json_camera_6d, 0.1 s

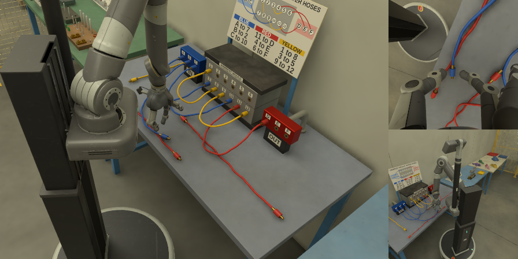R -147 -27 1436, -4 76 65, 50 -55 67, 29, tips 0 -27 176, 30 124 157, 0 25 178, -30 124 157. Base. Camera 1026, 5 -74 -67
{"arm": {"position": [-0.147, -0.027, 1.436], "rotation": [-0.866, -0.349, 0.358, 0.498, -0.552, 0.668], "gripper": 0.029, "thumb": [0.000, -0.027, 0.176], "index": [0.030, 0.124, 0.157], "middle": [0.000, 0.025, 0.178], "ring": [-0.030, 0.124, 0.157]}, "base": [0.000, 0.000, 0.000]}

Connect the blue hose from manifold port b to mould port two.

{"arm": {"position": [-0.148, -0.016, 1.444], "rotation": [-0.866, -0.347, 0.360, 0.499, -0.556, 0.665], "gripper": 0.029, "thumb": [0.000, -0.027, 0.176], "index": [0.030, 0.124, 0.157], "middle": [0.000, 0.025, 0.177], "ring": [-0.030, 0.124, 0.157]}, "base": [0.000, 0.000, 0.000]}
